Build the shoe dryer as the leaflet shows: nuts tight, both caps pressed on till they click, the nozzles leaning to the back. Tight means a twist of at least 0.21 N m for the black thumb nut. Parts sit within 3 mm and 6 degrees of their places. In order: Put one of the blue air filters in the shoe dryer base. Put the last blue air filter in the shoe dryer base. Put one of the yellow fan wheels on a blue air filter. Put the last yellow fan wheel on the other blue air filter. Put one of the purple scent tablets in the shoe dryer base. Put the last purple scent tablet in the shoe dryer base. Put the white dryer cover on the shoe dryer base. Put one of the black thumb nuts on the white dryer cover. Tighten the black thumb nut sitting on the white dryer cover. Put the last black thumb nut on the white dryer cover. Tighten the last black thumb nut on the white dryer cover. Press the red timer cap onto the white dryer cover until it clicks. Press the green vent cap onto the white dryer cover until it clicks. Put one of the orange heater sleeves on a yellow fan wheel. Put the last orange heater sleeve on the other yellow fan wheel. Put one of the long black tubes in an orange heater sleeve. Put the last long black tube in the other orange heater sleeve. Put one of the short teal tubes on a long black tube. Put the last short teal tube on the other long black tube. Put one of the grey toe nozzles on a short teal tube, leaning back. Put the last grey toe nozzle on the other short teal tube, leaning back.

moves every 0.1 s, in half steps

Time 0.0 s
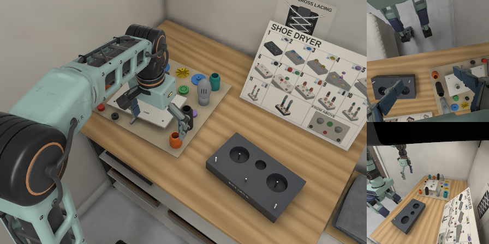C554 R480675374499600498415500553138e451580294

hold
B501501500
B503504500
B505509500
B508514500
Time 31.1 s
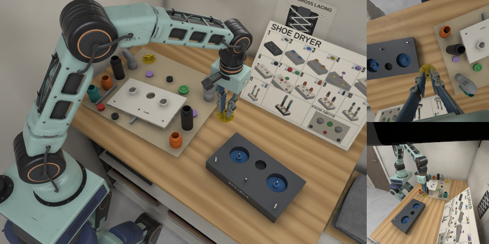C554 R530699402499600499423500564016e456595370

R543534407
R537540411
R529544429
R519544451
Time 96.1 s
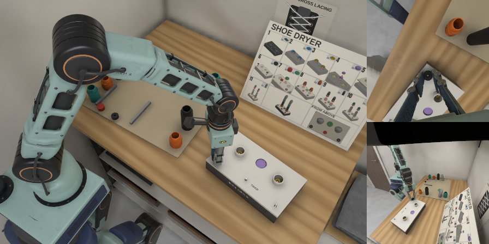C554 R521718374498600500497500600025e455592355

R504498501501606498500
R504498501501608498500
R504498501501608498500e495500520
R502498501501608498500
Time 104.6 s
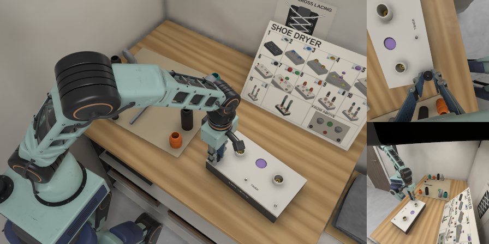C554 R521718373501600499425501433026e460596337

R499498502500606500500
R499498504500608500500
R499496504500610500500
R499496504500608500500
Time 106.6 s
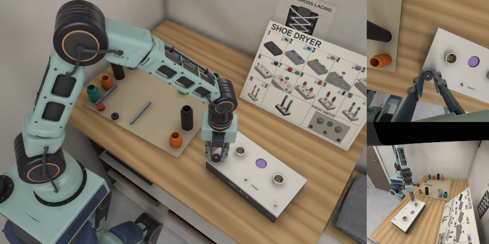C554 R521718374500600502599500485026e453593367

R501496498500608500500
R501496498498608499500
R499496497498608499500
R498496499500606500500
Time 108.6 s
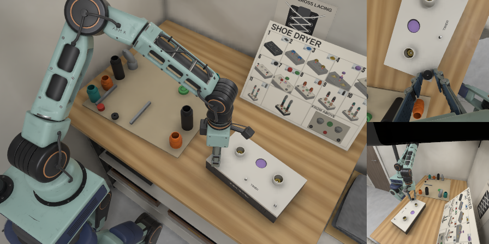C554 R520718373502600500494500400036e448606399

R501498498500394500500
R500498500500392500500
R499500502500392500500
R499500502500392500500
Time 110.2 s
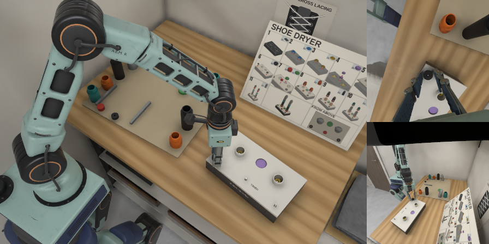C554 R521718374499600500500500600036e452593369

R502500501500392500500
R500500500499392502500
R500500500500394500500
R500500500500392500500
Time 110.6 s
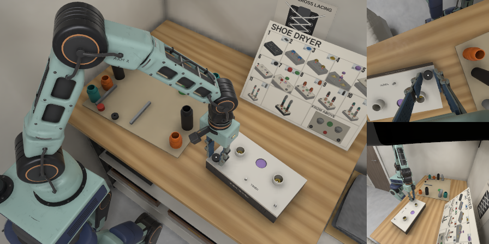C554 R521718374499600498420500560036e453592363

R500498500500392500500
R500498500500392500500
R498500499500392500500
R498502499500394500500
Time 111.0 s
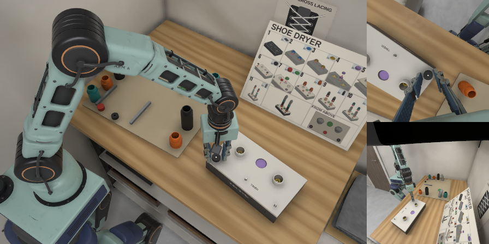C554 R520717374501600498400501492036e454592357

R500502500500394500500
R502500501500394500500
R502500501500392500500
R500500500500390500500
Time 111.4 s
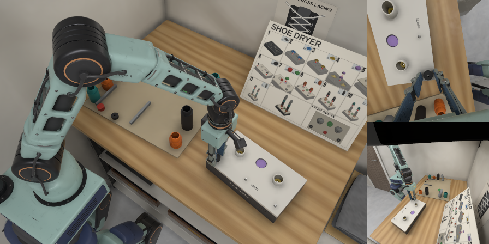C554 R521717374502600499438500422036e456592352

R500500500500392500500
R500500500500396500500
R500500500500416500500e507506467
R498500499500434500500e511510457
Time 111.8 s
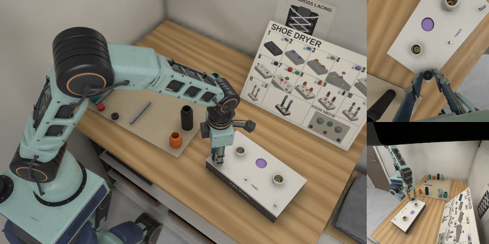C554 R521717374502600500519500402036e458593345

R498502499500444500500e519518439
R498502499500448500500e527530414
R500500500500460500500e528538412
R504498501502472501500e523536432
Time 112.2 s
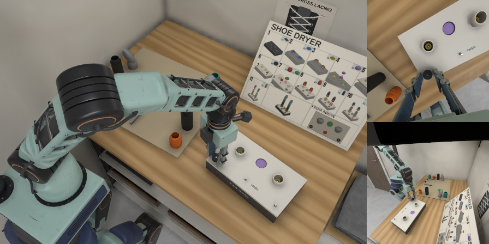C554 R520718373502600500552500415036e462599329

R503500503502486501500
hold
hold
R498500499500500500480
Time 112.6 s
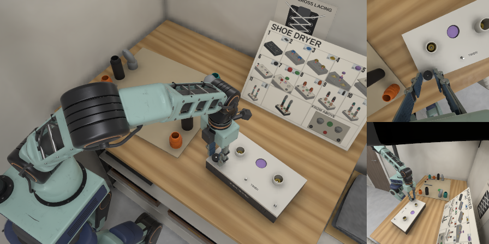C554 R521718374501600501560500420036e464602325

hold
hold
hold
hold
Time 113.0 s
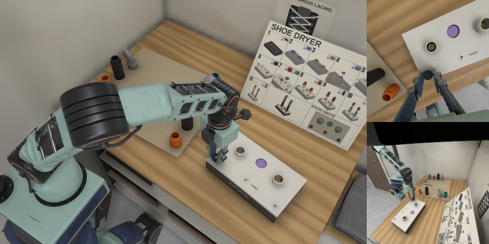C554 R521718374502600501560500420027e464601325

hold
R501500498500512500500e504508489
R501500498500530500500e505508485
R501500498500560500500
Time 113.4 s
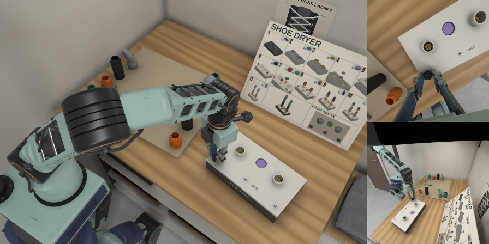C554 R521718373502600501546500411027e464602324

R500500500500590500500
R500500500500606500500
R500500500500608500500
R501500498500606500500
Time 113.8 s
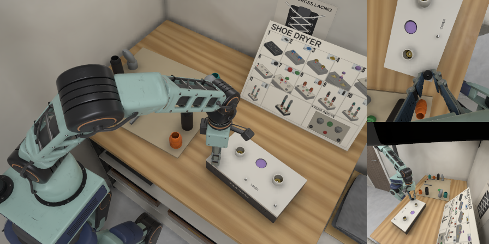C554 R520718374502600500469500405027e462598331

R501500498500606500500
R501500498500604500500
R501500498500606500500
R501500498500608500500
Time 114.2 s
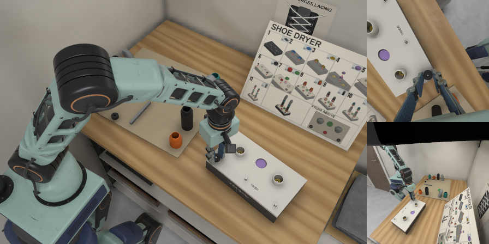C554 R520718374501600499410501457027e459595339

R500500500498606499500
R501498498498606499500
R501498498500606500500
R501498498500608500500
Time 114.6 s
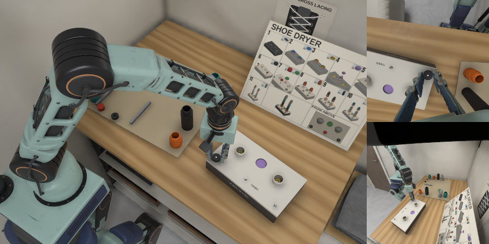C554 R520718374500600499407500536027e457593346

R500498500500606500500
R500498500500606500500
R500498500499606502500e495498521
R500498500499608502500
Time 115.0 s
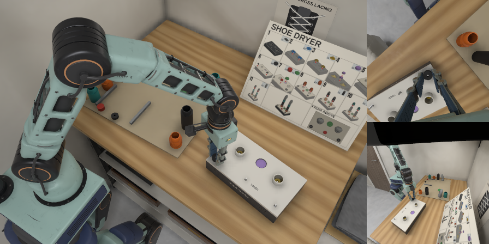C554 R521718374499600499453500588027e456592352

R500498500500608500500
R500498500501606498500
R501498498500606500500
R501498498500606500500
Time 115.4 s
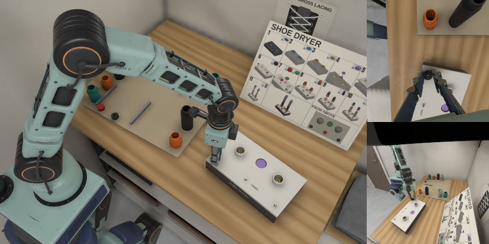C554 R521718374498600501542500591027e455592358

R500498500500606500500
R500498500501608498500e493500519
R501498498500608500500
R501498498500606500500
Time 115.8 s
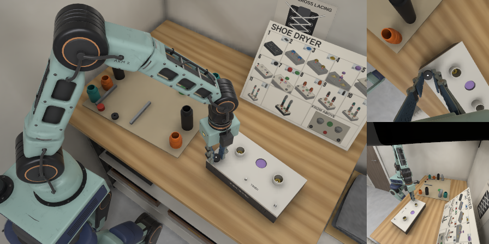C554 R521718374499600502591500541027e454592362

R501498498498606499500
R501496498498606499500
R501496498498606499500
R501496498500604500500
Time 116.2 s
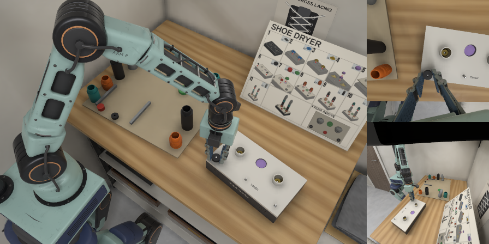C554 R521718373500600502592500462027e452593368

R502496501500606500500e495502521
R502498501500606500500
R504498501500604500500
R504498501500574500500
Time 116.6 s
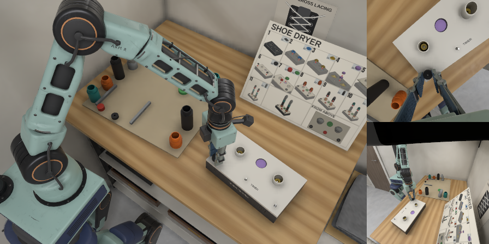C554 R520718373502600501532500405026e451594374

R504498499500542500500
R503498499499520497500
R501498498498508499500
hold
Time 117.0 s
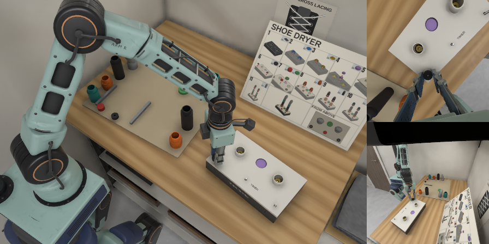C554 R521718374502600501519500402026e451594376

R501500498500502500500
hold
hold
R500500500500524500500e497504516
R501500498500548500500e493514540
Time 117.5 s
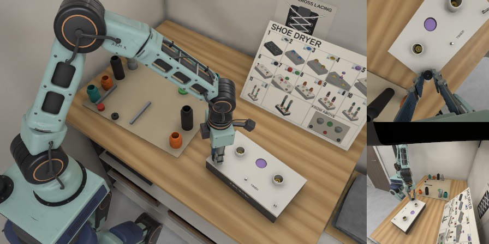C554 R521718374502600501513500401027e451595377

R500500500500548500500e489520556
R500500500498524499500
hold
hold
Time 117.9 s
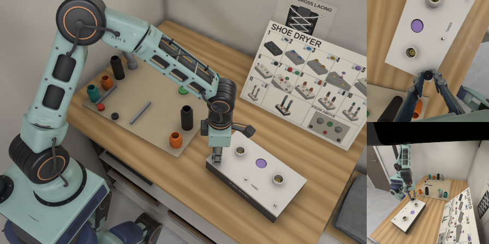C554 R521718374502600500492500400027e450597384

R500500500500502500515
R500500500500502500509
hold
hold
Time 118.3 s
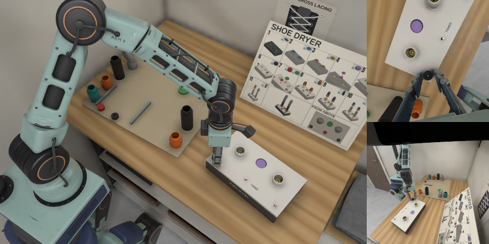C554 R521717373502600500491501400036e449597384

R498500499500494500500
R498500499500484500500e498506512
R500500500500462500500
R499502502500430500500
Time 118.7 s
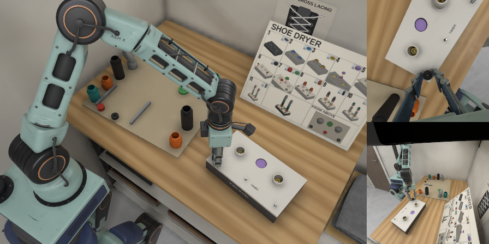C554 R521718374502600501505500400036e449598385

R501500498500406500500
R500500500498398499500
R501498503498396499500
R500498500500400500500e507488462
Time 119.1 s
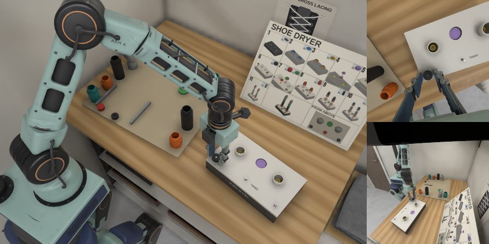C554 R521718374502600501572499430036e450595379

R501498498500398500500
R501500498500398500500
R499500502499398502500
R500500500500396500500
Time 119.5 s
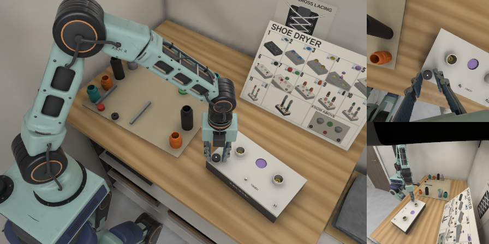C554 R521718374500600501600500492036e452593372

R498500499500398500500
R498500499500398500500
R500500500500412500500
R500500500500442500500
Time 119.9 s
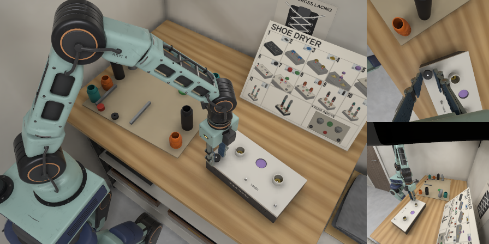C554 R521718374499600501578500563036e452592366

R500494500499472502500
R500480500499490502500
R492472506500496500500
R474478514500492500500
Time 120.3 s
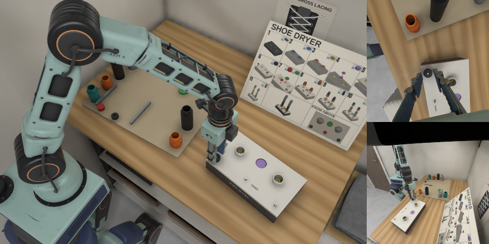C554 R520714374499600501563500578036e450591365

R452488528500486500504
R434494543500478500500
R419494550500470500500
R412496552500464500500
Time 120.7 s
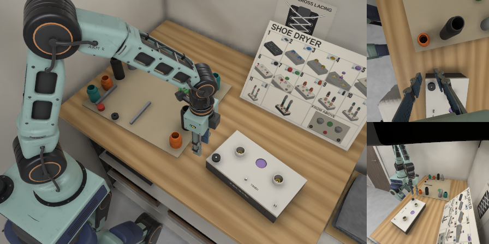C554 R507712383499600500549500587040e441586364

R408498553499464502500
R410502553501464503500
R408506553501464503500
R408506551499464502500
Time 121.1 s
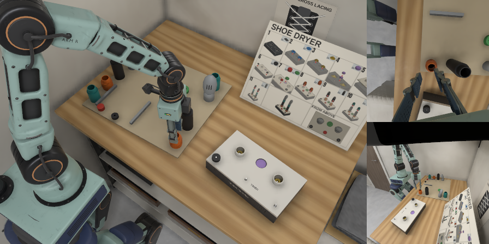C554 R489712393499600500526500597040e430583363

R408506551499464502500
R407506555502466501500
R409506555501466503500
R407506555499464502500
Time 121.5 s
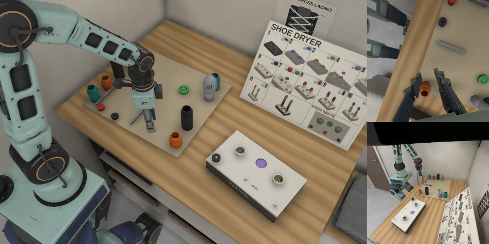C554 R466714407499600500496500600040e423581363

R410508552499464502500
R408508553501464503500
R412510554501466503500
R415514551501466503500
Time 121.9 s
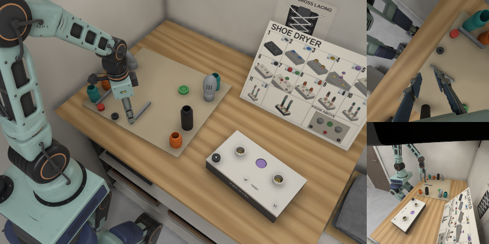C554 R446715419499600499469501595040e419581366

R423520545502464501500
R437526535502466501500
R454528524501472503500
R476524515501480503500
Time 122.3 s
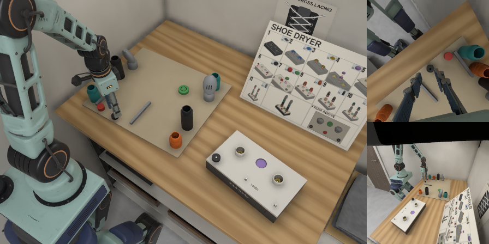C554 R432721427499600499446501584040e419583373

R489516507499488502500
hold
hold
R500500500502500501500
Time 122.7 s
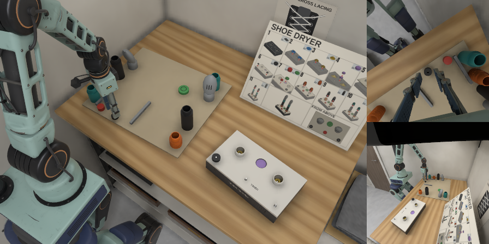C554 R431723428499600498442501581040e420584375

hold
hold
R502510501
R503520499
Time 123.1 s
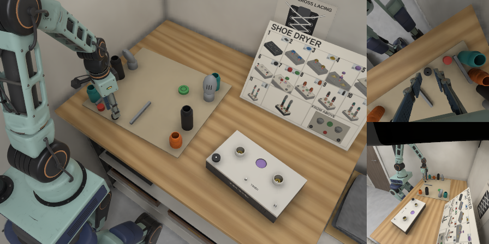C554 R431724428498600499442500581040e421584376

R503526499e517510519
R503526499
R504522501
R502514501
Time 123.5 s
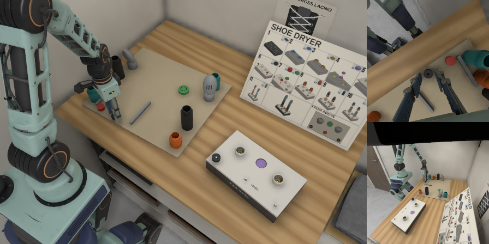C554 R431729428498600499442500581040e424586380

R500506500
hold
hold
R500500500500500500475
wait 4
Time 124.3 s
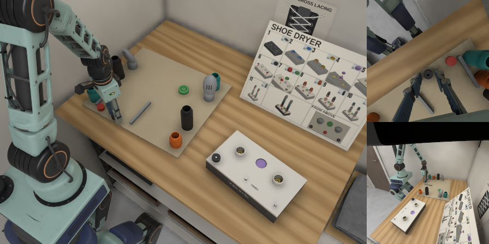C554 R431730428498600499442500581040e424586381

hold
hold
hold
hold
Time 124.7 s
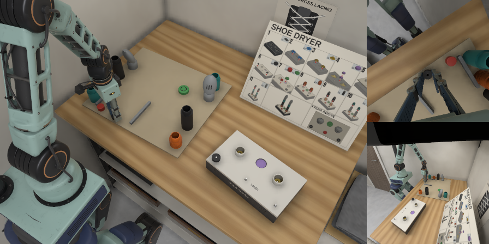C554 R431730428498600499442500581026e424586381

hold
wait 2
R501484498
R506466496
R522450486500496500500
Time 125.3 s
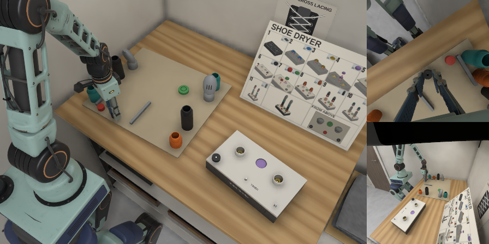C554 R432726427499600499442500581025e423585377

R543442473500492500500
R561446458500486500500
R573458447498482499500
R583468442498480499500
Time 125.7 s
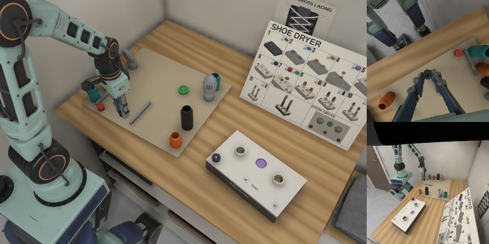C554 R442716420499600500435499576025e419581364

R587474439498480499500
R587480437498478499500
R589482438499478497500
R589482438499478497500
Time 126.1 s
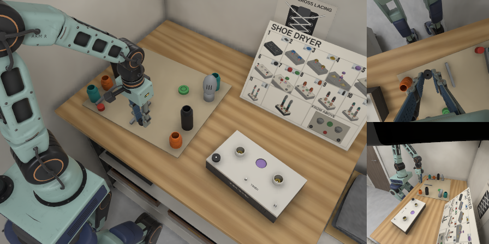C554 R461710406498600499424499565025e419580358

R589482440499478497500
R589488440499478497500
R592496436498478499500
R593498439498478499500
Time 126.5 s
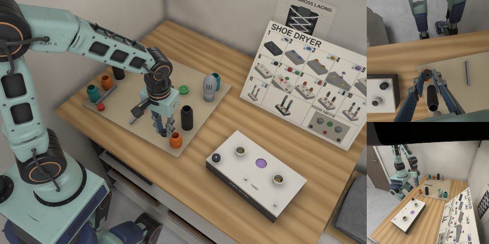C554 R480707392499600499414499551025e425581357

R590496442499478497500
R589496440499478497500
R589498438499478497500
R590500436499478497500
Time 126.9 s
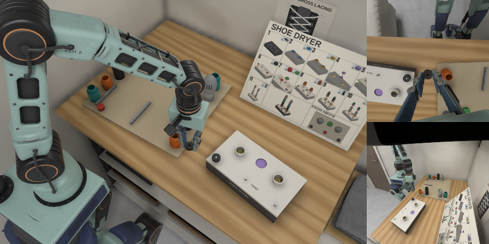C554 R500706379499600499407499536025e436583357

R590498434499480497500
R590498436499480497500
R589498438499478497500
R589498438498478499500
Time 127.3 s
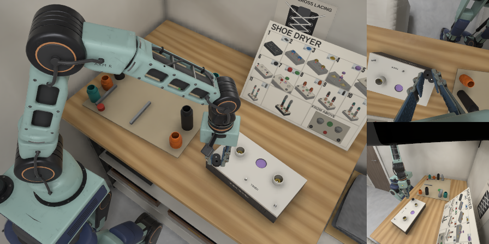C554 R520706364500600498402500520025e449589355

R587500437500478500500
R587500437501478498500
R589500440499480497500
R586502441499480497500
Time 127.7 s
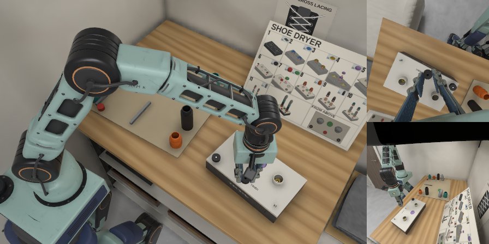C554 R541706348499600498400499502025e463597350

R581506443501478498500
R570504450501480498500
R556504460499484497500
R539504473499490497500
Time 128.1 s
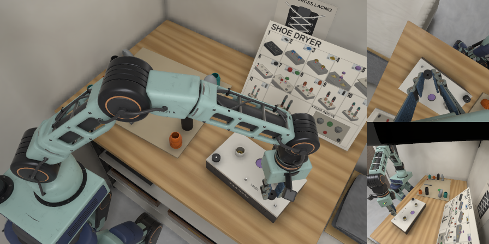C554 R555706338499600499401499488025e475608344

R525504483499494497500
R511504491
hold
hold
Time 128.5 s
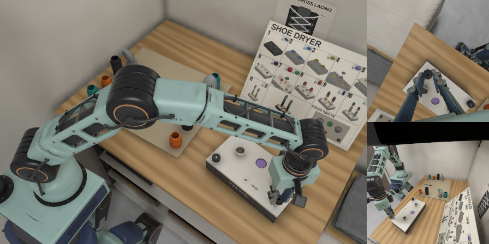C554 R560707334501600498401500484025e477611342

hold
R499512502
R499526504
R499530502
